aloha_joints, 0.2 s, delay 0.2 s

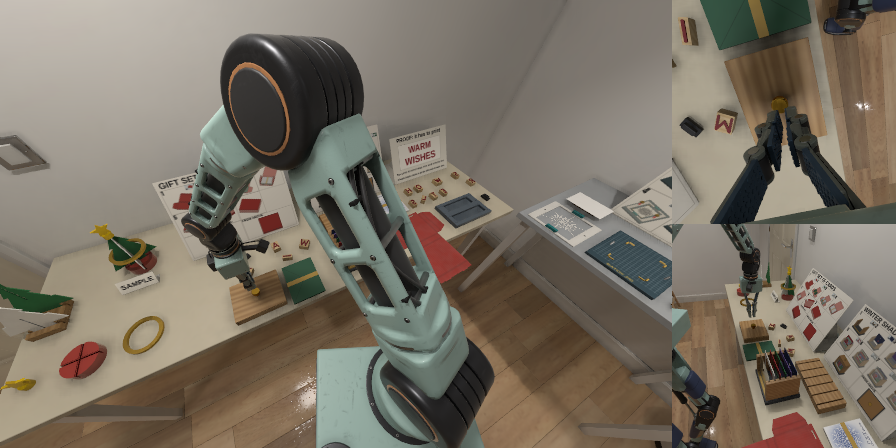R joints -40 35 17 109 -16 38 134, 306 372 122, 0 0 -100, -92 -39 1, 7. Torso joints 405. Base. Camera -3 131 737, 65 -3 -76, -5 -100 0
[-0.691, 0.606, 0.301, 1.911, -0.273, 0.670, 2.330, 0.05, 0.405, 0.000, 0.000, 0.000]

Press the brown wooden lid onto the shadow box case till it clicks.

[-0.710, 0.661, 0.278, 1.895, -0.288, 0.631, 2.340, 0.31, 0.405, 0.000, 0.000, 0.000]
